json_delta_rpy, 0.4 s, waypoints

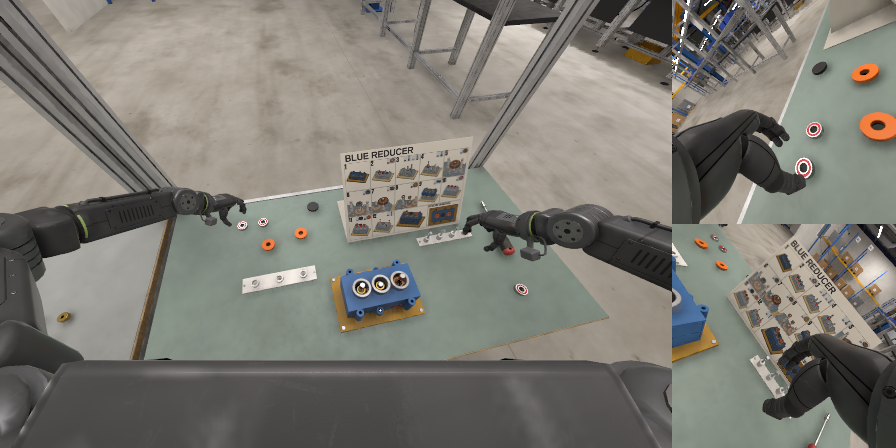R 419 -369 1042, 0 1 -100, 86 51 0, 49, tips 12 8 104, 20 70 106, 5 70 105, -8 33 55, -18 33 50. L 559 332 946, -1 -1 -100, -88 48 0, 48, tips 13 -9 105, 20 -69 105, 5 -69 105, -8 -34 55, -18 -33 50. Base. Head 0 56. Camera 124 0 1549, 56 0 -83, 0 -100 0

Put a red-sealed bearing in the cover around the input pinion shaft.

{"right": {"position": {"x": -0.2, "y": 0.1, "z": 0.0}, "thumb": {"thumb_x": -0.1, "thumb_y": -0.3, "thumb_z": 0.0}, "index": {"index_x": -0.1, "index_y": -0.2, "index_z": 0.0}, "middle": {"middle_x": 0.0, "middle_y": 0.1, "middle_z": 0.0}, "ring": {"ring_x": 0.0, "ring_y": 0.0, "ring_z": 0.1}, "little": {"little_x": 0.2, "little_y": 0.0, "little_z": -0.5}}, "left": {"position": {"x": 22.2, "y": 10.3, "z": -31.4}, "rotation": {"roll": 0.4, "pitch": -0.5, "yaw": 10.2}, "grip": 0.60, "thumb": {"thumb_x": 0.1, "thumb_y": 0.1, "thumb_z": 0.0}, "index": {"index_x": 0.5, "index_y": -0.5, "index_z": 0.0}, "middle": {"middle_x": 0.0, "middle_y": -0.6, "middle_z": -0.2}, "little": {"little_x": 0.2, "little_y": 0.0, "little_z": 0.1}}, "base": {"forward": 0.0, "left": -0.1, "turn_left": 0.0}, "head": {"pan": -0.2, "tilt": 0.0}}
